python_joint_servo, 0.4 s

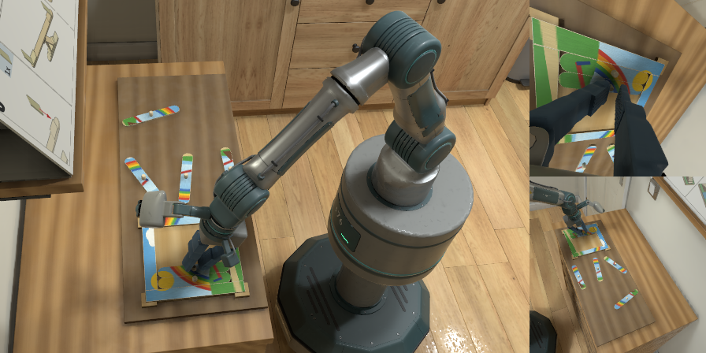R joints -16 24 103 -16 35 127, 626 130 51, 35 -6 -93, 92 -16 36, 14. Torso joints 45. Camera 800 729 1143, -29 -55 -78, -94 34 10
arm.servo_j([-0.279, 0.419, 1.789, -0.276, 0.618, 2.220])
arm.gripper.move(0.014)
torso.move(0.045)

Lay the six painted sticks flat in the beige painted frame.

arm.servo_j([-0.277, 0.412, 1.785, -0.272, 0.628, 2.213])
